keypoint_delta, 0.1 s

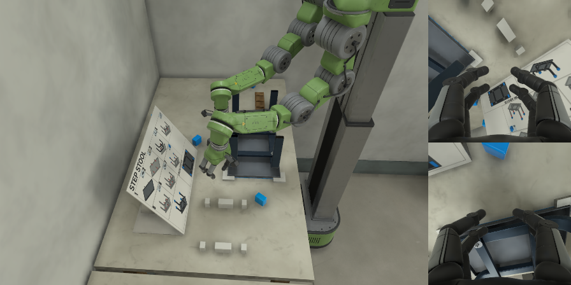R 1 955 977, 1 100 1, 31 -1 95, 46, tips 18 -31 147, 18 31 147, -18 66 146, -18 -31 147. L -30 871 727, -12 99 12, -72 0 -69, 37, tips 18 26 146, 18 -27 146, -18 -26 146, -18 27 146. Base. Camera 1874, -3 71 70, 100 4 0

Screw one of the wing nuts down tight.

R504501520502499504498499496t500500500i500500500m500504499r500500500 L500500501503499503497499497t500499500i500500500m500500500r500500500 B500500500
